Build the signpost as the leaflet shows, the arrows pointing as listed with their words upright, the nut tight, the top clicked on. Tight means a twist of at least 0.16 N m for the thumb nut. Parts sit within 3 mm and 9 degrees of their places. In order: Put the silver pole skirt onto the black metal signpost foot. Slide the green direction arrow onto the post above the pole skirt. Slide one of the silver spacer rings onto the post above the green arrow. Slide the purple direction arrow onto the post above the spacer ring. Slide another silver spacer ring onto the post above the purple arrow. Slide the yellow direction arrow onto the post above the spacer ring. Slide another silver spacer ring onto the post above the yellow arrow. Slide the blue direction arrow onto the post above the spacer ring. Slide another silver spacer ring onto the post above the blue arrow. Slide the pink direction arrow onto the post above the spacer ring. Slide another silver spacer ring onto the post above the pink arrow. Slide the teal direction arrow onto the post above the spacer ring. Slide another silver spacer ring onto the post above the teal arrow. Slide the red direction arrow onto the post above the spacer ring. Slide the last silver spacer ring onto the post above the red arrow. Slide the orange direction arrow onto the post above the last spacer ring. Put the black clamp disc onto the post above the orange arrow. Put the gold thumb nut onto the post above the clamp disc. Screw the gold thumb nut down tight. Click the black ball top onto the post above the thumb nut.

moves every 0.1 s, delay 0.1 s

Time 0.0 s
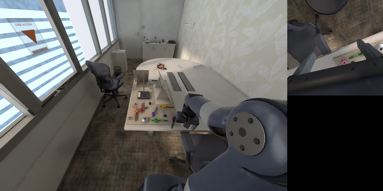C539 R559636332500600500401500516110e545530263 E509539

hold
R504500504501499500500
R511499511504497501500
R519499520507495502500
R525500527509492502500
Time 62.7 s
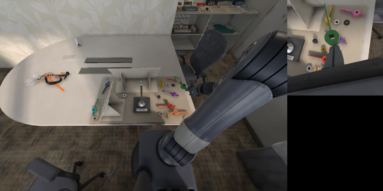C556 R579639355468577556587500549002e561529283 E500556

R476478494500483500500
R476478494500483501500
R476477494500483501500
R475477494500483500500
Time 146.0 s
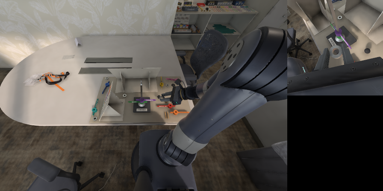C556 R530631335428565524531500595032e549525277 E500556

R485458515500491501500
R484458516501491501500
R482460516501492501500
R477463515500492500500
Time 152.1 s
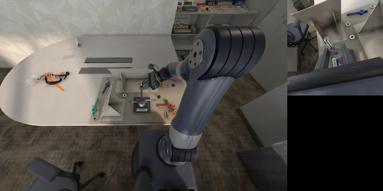C556 R497628350423564500500500600032e540529292 E500556

R500505500
R501505500
R501505500
R501505499
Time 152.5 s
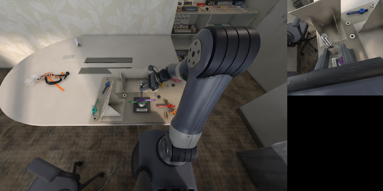C556 R497631350423564500501501600032e541530294 E500556

R500505499
R500505499
R501505500
R501505500
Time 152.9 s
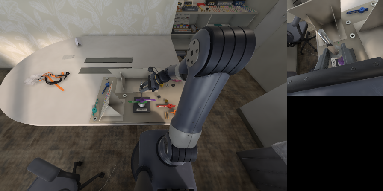C556 R497633350423564500501501600032e541531296 E500556

R501505500
R500505499
R500505499
R500505499
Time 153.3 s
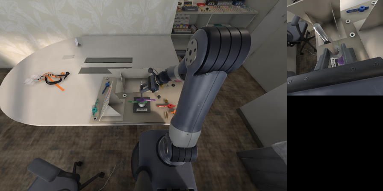C556 R497636350423564500501500600032e541532298 E500556

R501505499
R501505500
R500505500
R500505500
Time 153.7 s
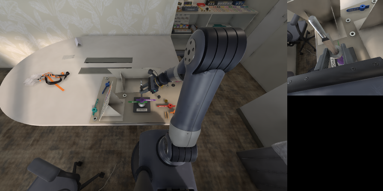C556 R497638350423564500501501600032e541533300 E500556

R501505499
R501505499
R500505499
R500505500
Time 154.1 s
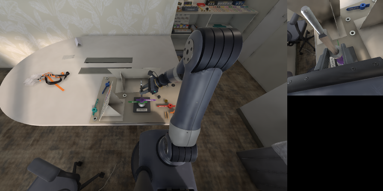C556 R497641350423564500501501600032e541534301 E500556

R501505500
R501505499
R500505499
R500505499
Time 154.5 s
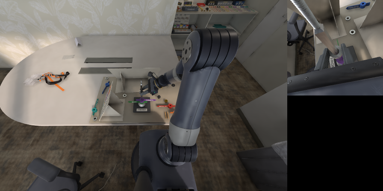C556 R497643350423564500501501600032e541535303 E500556

R501505500
R501505499
R500506499
R500506499
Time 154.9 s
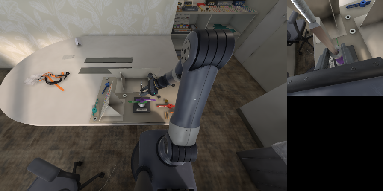C556 R497646350423564500501500600032e541536306 E500556

R501505500
R501505500
R500505499
R500505499
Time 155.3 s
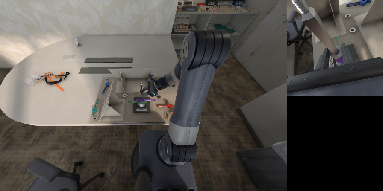C556 R497648350423564500501500600032e541537308 E500556

R501505499
R501505500
R501505500
R501505499
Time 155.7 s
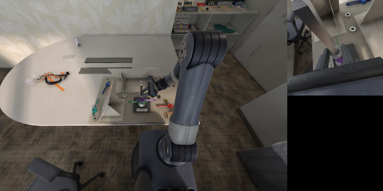C556 R497651350423564500500500600032e541539310 E500556

R501506499
R500506499
R500505500
R500505499
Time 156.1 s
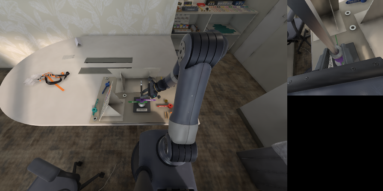C556 R497653350423564500501500600032e541540312 E500556

R501505499
R501505499
R501505500
R500505500
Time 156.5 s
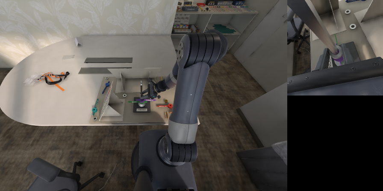C556 R497656350423564500500501600032e541542314 E500556

R500505499
R500505499
R501505500
R501505500
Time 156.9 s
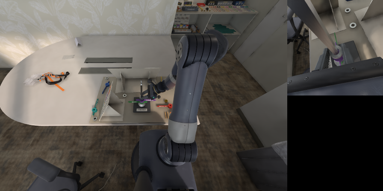C556 R497658350423564500501501600032e541543316 E500556

R500505499
R500505499
R500505499
R501505500
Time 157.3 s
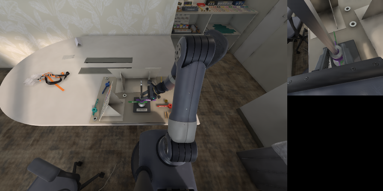C556 R497661350423564500501501600032e541545318 E500556

R501505500
R500505499
R500505499
R500505499
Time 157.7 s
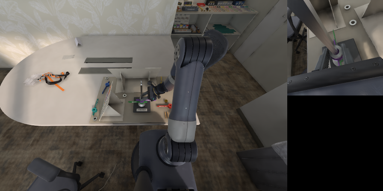C556 R497663350423564500501501600032e541547320 E500556

R501504500
hold
R500499499
hold
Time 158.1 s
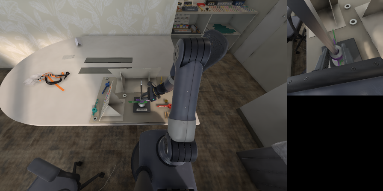C556 R497664350423564500501501600032e541547321 E500556

hold
hold
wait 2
R501499500500500500516
hold
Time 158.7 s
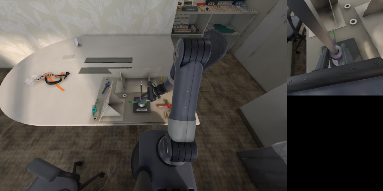C556 R497664350423564500501501600035e541547320 E500556

hold
hold
hold
hold
R505495499
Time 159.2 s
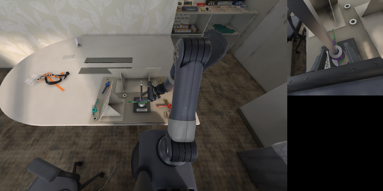C556 R497664350423564500501501600048e541547320 E500556

R511490499
R517483499
R520479499
R523477499
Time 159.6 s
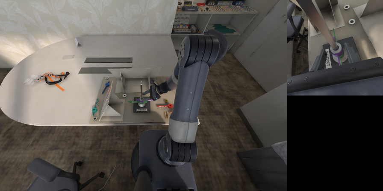C556 R503657350423564500501500600048e545543315 E500556

R523478499
R519482500500499500500
R513487500
R507493500
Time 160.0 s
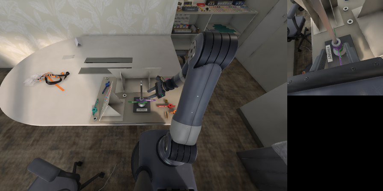C556 R511650350423564500500500600048e549538309 E500556

R502498499
hold
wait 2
B500499500
B500492500
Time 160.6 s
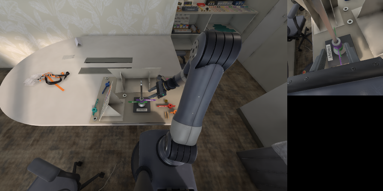C556 R512649350423564500500501600048e549538308 E500556

B500479500
B500464500
B499452500
B499445500
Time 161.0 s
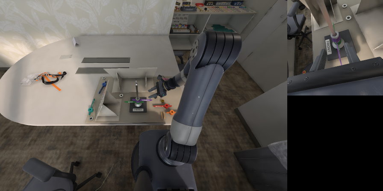C555 R517648355424564499500501600048e555537314 E500556

B500442500
B500444500
B500450500
B499461500
